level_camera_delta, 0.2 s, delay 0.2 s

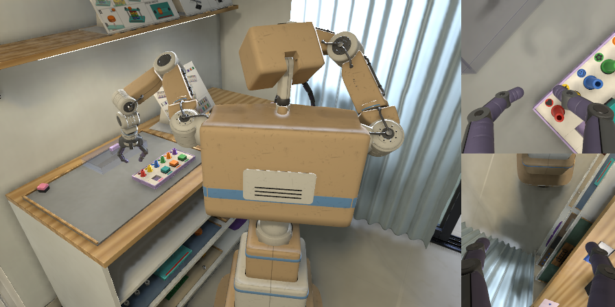R 244 520 1184, 0 100 0, -99 0 14, 126, tips 0 -74 146, 0 74 147. L -426 739 1128, -15 95 26, 96 8 26, 39, tips 0 28 146, 0 -27 146. Base. Camera 1600, -1 54 84, 100 2 0

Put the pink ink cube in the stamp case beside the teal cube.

R500500500 L435498467505468503503t500501500i500499500 B500500500
